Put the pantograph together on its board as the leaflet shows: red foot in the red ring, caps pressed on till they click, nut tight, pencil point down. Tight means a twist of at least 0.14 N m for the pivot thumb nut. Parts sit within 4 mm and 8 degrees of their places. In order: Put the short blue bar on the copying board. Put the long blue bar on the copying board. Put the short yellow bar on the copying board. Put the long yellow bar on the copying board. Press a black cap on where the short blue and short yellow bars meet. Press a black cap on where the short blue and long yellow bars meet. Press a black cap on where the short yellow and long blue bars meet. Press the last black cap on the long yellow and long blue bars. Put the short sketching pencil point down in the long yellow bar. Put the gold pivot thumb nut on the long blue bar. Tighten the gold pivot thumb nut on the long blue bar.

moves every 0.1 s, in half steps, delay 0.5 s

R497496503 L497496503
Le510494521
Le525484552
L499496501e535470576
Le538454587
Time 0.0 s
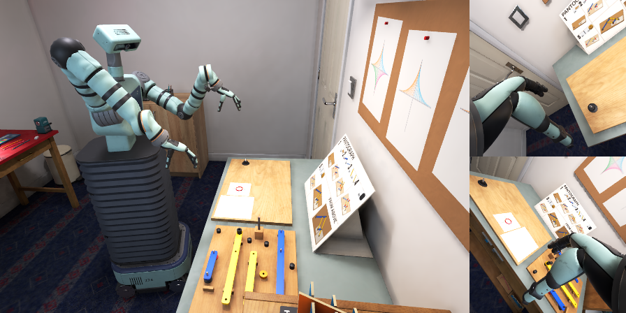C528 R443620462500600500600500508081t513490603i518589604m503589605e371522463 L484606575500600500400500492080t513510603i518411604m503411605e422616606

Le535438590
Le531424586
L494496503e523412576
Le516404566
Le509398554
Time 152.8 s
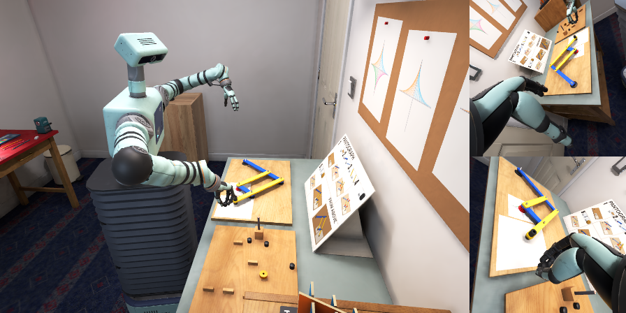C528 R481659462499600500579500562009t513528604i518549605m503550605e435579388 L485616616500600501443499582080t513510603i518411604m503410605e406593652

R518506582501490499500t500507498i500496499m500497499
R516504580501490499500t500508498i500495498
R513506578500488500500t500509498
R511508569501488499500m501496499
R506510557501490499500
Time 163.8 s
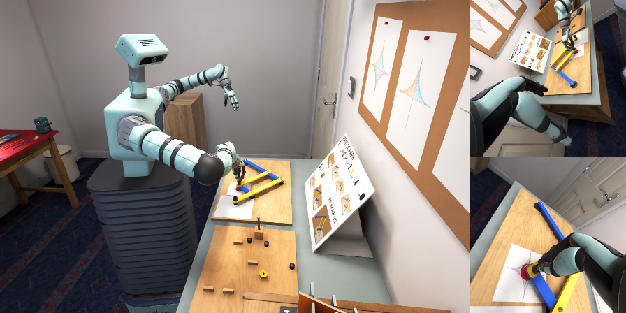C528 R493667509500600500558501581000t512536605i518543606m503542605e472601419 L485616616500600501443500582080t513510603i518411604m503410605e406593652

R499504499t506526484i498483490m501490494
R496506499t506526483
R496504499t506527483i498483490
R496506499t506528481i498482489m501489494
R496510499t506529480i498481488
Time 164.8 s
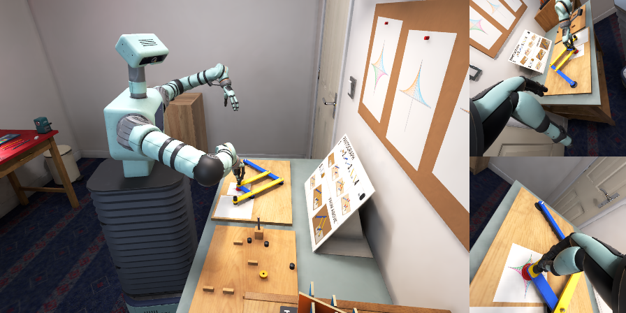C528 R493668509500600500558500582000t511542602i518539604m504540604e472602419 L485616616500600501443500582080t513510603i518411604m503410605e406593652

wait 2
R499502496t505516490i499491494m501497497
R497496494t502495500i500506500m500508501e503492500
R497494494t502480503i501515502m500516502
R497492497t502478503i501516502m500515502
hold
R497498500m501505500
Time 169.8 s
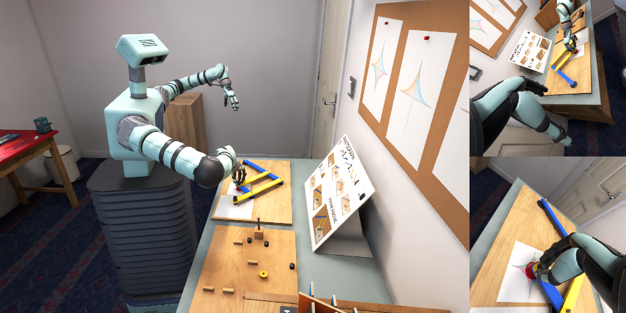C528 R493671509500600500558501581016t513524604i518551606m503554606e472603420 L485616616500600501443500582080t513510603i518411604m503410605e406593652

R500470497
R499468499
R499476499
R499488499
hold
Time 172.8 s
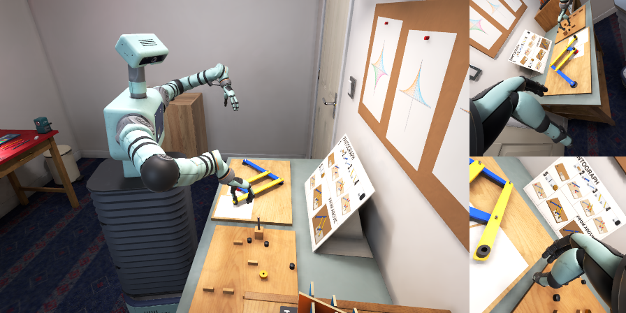C528 R496658456500600500600500501029t513518604i518560605m503560605e445586392 L485616616500600501443500582080t513510603i518411604m503410605e406593652

R498504456499526501500
R500506460499526501500
R502506463500526500500e501498501
R501506467500526500500
R501506473499522499500
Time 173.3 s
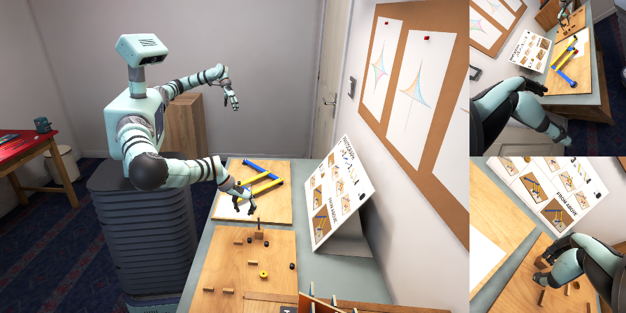C528 R497659442500600500597500475029t513518604i518560605m503560605e439583389 L485616616500600501443500582080t513510603i518411604m503410605e406593652

R500512477499516499500
R504522482500510500500
R508534483500506500500
R513540487500504500500
R513540493500504500500
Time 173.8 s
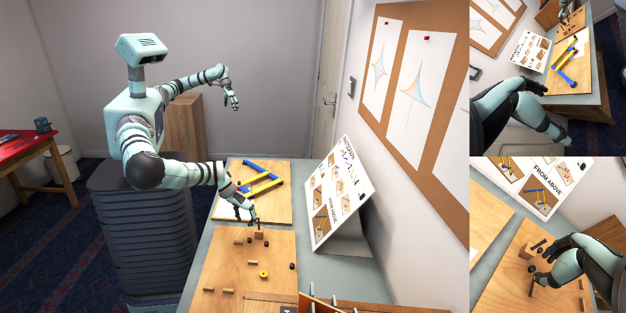C528 R498661432500600500588501452029t513518604i518560605m503560605e438582389 L485616616500600501443500582080t513510603i518411604m503410605e406593652

R506524497
R501504499
hold
hold
hold
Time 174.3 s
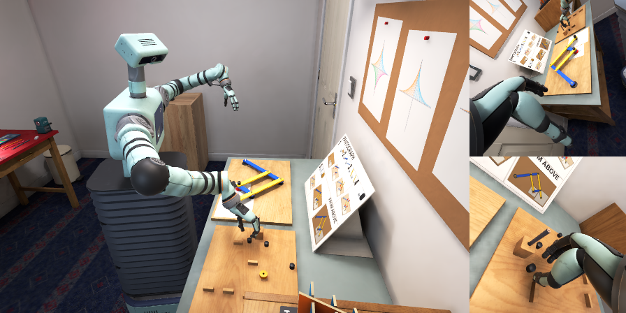C528 R501670427499600500584501445029t513518604i518560605m503560605e440587389 L485616616500600501443500582080t513510603i518411604m503410605e406593652

hold
R499510499
R499520499
R497518500
R499514501
R500510500
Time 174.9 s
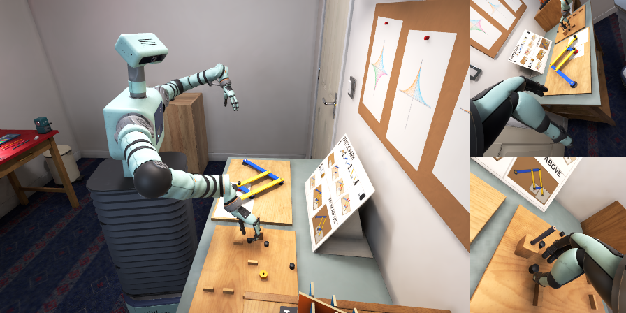C528 R501672427500600500583500445029t513518604i518560605m503560605e441589390 L485616616500600501443500582080t513510603i518411604m503410605e406593652

R500506500e510502504
hold
hold
hold
R497498500
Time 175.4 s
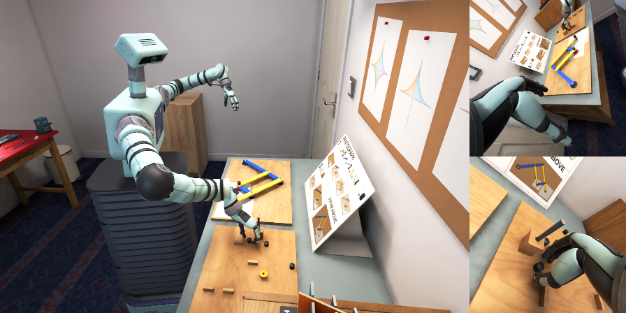C528 R501677427500600500583500445029t513518604i518560605m503560605e442592391 L485616616500600501443500582080t513510603i518411604m503410605e406593652

hold
hold
hold
hold
hold
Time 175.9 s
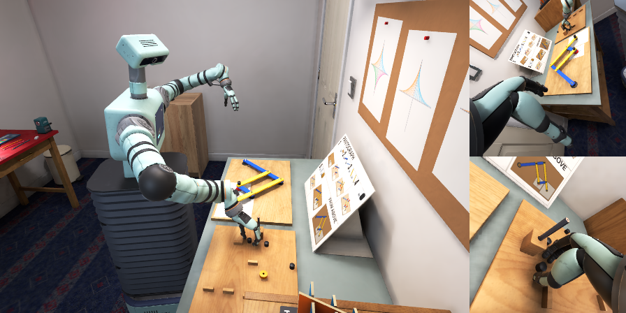C528 R502678427500600500583500445029t513518604i518560605m503560605e443592391 L485616616500600501443500582080t513510603i518411604m503410605e406593652

Rt500505500i500495500m500495500
hold
Rt500505500i500494500m500495500
Rt500504500i500494500m500495500
Rt500503500i500494500m500495500
Rt500503500i500494500m500495500
Rt500504500i500494500m500495500
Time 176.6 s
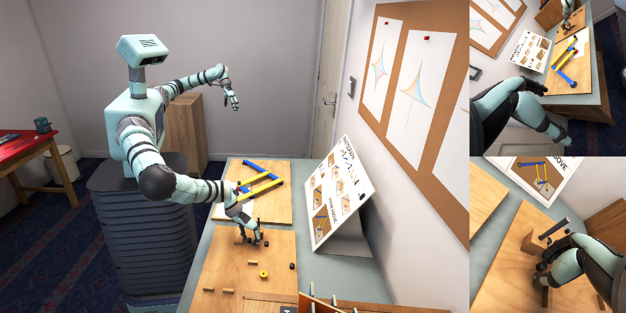C528 R502678427500600500583500445025t513521604i518558606m503558605e443592391 L485616616500600501443500582080t513510603i518411604m503410605e406594652

Rt500499500i500499500m500495500
Rm500495500
hold
Rt500507498i499494498m501500499
R499498501t500511498i499492498m501500499
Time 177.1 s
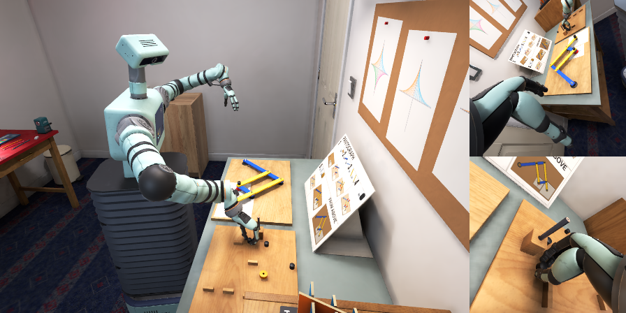C528 R502678427500600500583500445012t513525604i518550606m503550605e443592391 L485616616500600501443500582080t513510603i518411604m503410605e406594652

Rt500507499i500495499
R497492500t501507499i500495499m500498499
R497482500t501508498i499494498
R497472500
R497462500
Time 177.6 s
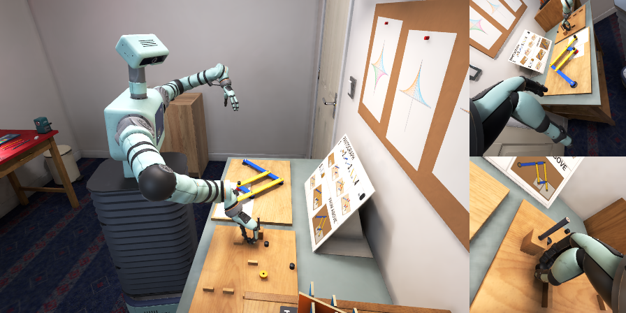C528 R502678427500600500583500445010t513525604i518548606m503547605e443592391 L485616616500600501443500582080t513510603i518411604m503410605e406594652

R493450504500498500500m500497499
R486434511500496500500
R485436519500490500500t502509498i500493498
R486454523500484500500t502510497i500493497
R490472527500480500500t502511497i500492497m500497498
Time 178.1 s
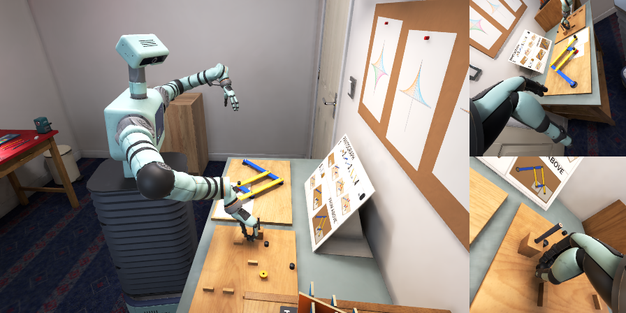C528 R501674428500600500583500445009t512526605i518548606m503548605e442590391 L485616616500600501443500582080t513510603i518411604m503410605e406594652

R495484528500476500500i499493497
R497490531500472500500t501510497
R496492535500472500500
R499490538500472500500
R502488541501472501500
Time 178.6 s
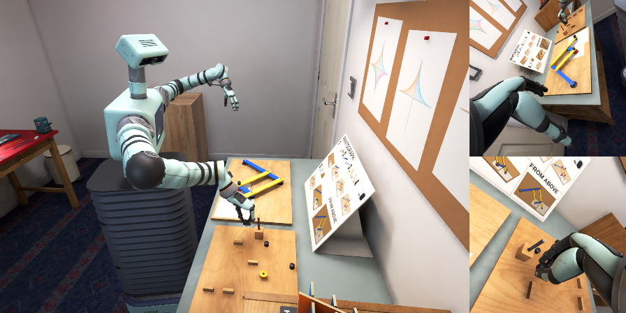C528 R498659433500600500589500455008t513526605i518547606m503547605e438582389 L485616616500600501443500582080t513510603i518411604m503410605e406593652

R502488544501474501500
R499490544500474500500
R498494545501472499500
R499496547501472499500e521504510
R502498549500472500500
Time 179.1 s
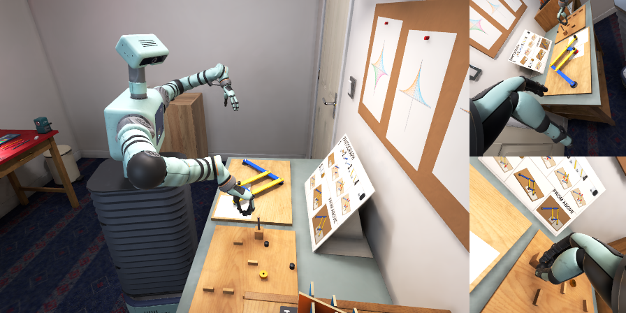C528 R498657442500600499597500477008t513526604i518547606m503547605e439582389 L485616616500600501443500582080t513510603i518411604m503410605e406594652

R503498554500472500500
R508498558501472501500
R515502565501472501500
R518506573501474499500
R521506579501474499500
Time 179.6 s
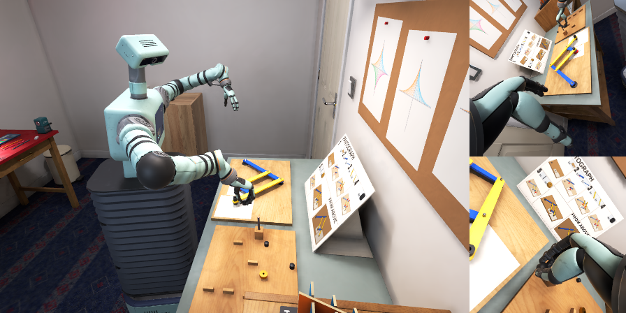C528 R499656455500600499600500504008t513526604i518547606m503547605e443583391 L485616616500600501443499582080t513510603i518411604m503410605e406594652

R521508576501472499500
R516512572501472499500
R510516561500476500500
R506518542500480500500
R502522530501484499500e514516522
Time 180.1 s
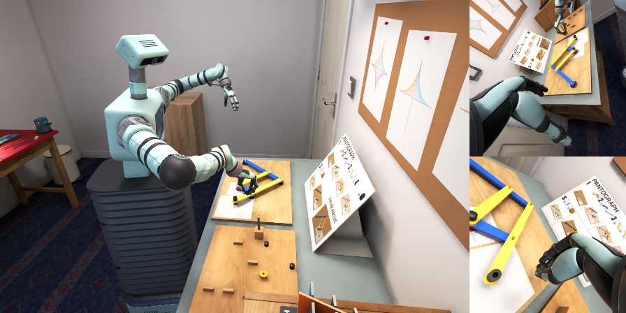C528 R503658476499600499595501532008t513526604i518547606m503547605e457591400 L485616616500600501443499582080t513510603i518411604m503410605e406594652

R500532523501490499500
R499528513501494499500
hold
hold
R499496499
